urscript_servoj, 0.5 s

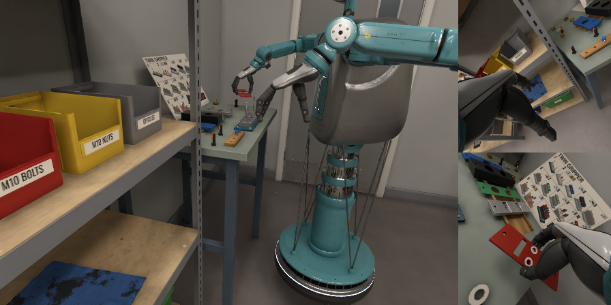R joints 105 86 -110 123 62 -46 35, 448 -359 938, 0 0 -100, 98 22 0, 51, tips 15 14 124, 24 79 125, 7 79 125. L joints 98 121 -84 137 83 -59 19, 319 449 1023, 0 0 -100, -100 0 0, 96, tips 15 12 123, 21 -106 124, 4 -106 125. Torso joints 295. Base. Camera 403 1172 1210, 7 -92 -37, -100 -8 3
servoj([1.8341, 1.5091, -1.9243, 2.1532, 1.0893, -0.8081, 0.6085]) # right
rq_move(120) # right
set_thumb([0.015, 0.014, 0.124]) # right
set_index([0.024, 0.079, 0.125]) # right
set_middle([0.007, 0.079, 0.125]) # right
servoj([1.7054, 2.1049, -1.4647, 2.3872, 1.4459, -1.0258, 0.3388]) # left
rq_move(0) # left
set_thumb([0.015, 0.012, 0.123]) # left
set_index([0.021, -0.106, 0.124]) # left
set_middle([0.004, -0.106, 0.125]) # left
set_torso([0.295])
set_base([0.000, 0.000, 0.0000])

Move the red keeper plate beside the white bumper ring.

servoj([1.7765, 1.5768, -1.9350, 2.2940, 0.7994, -0.9671, 1.0768]) # right
rq_move(160) # right
set_thumb([0.016, 0.030, 0.122]) # right
set_index([0.023, 0.072, 0.124]) # right
set_middle([0.007, 0.071, 0.123]) # right
set_base([0.000, 0.000, -0.0001])
